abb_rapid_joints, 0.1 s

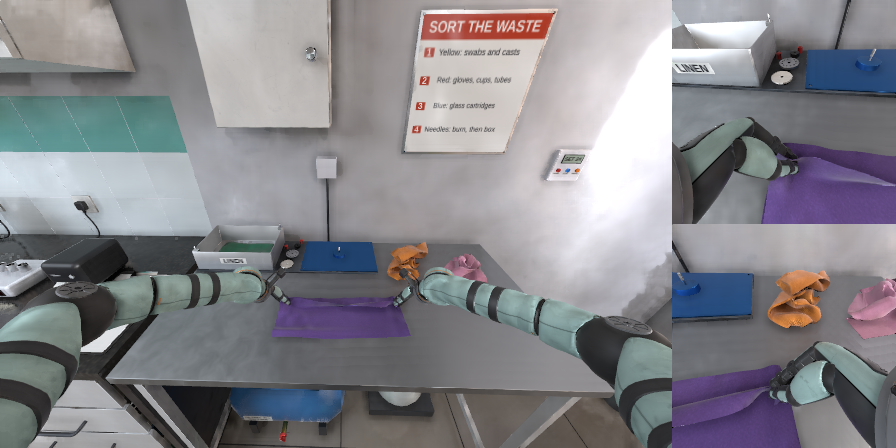R joints 66 47 -79 71 77 -45 108, 617 -181 22, 5 60 -80, 80 -51 -33, 0, tips 13 32 105, 19 40 105, 3 39 105. L joints 75 48 -96 74 78 -35 115, 610 174 23, 5 -60 -80, -80 -50 33, 0, tips 12 -33 105, 18 -42 105, 2 -39 105. Torso joints 333. Base. Head 1 27. Camera 110 2 599, 87 2 -50, 2 -100 0
T_ROB_R: MoveAbsJ [66.0,46.7,-79.1,70.8,77.3,-44.7,108.2], vmax, fine, tool0;
T_ROB_R: g_MoveTo 0.0;
T_ROB_R: Set_thumb [12.5,32.0,105.2];
T_ROB_R: Set_index [19.1,39.8,104.8];
T_ROB_R: Set_middle [2.7,38.9,105.1];
T_ROB_L: MoveAbsJ [75.2,47.7,-96.0,73.7,77.8,-35.1,115.3], vmax, fine, tool0;
T_ROB_L: g_MoveTo 0.0;
T_ROB_L: Set_thumb [12.4,-33.0,105.4];
T_ROB_L: Set_index [18.1,-41.6,105.3];
T_ROB_L: Set_middle [2.0,-39.2,105.4];
Set_torso [333.3];
Set_base [0.0,0.0,0.0];
Set_head [1.4,27.1];

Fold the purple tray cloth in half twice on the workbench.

T_ROB_R: MoveAbsJ [66.0,47.1,-79.2,72.0,76.6,-45.1,109.6], vmax, fine, tool0;
T_ROB_R: Set_thumb [14.5,47.0,99.2];
T_ROB_R: Set_index [17.0,32.8,101.8];
T_ROB_R: Set_middle [3.7,36.9,103.1];
T_ROB_L: MoveAbsJ [75.2,47.9,-96.0,74.6,76.8,-35.4,116.7], vmax, fine, tool0;
T_ROB_L: g_MoveTo 0.6;
T_ROB_L: Set_thumb [14.4,-48.0,99.4];
T_ROB_L: Set_index [17.1,-33.6,101.3];
T_ROB_L: Set_middle [4.0,-37.2,103.4];
Set_base [-0.1,0.0,0.0];
Set_head [1.5,27.2];
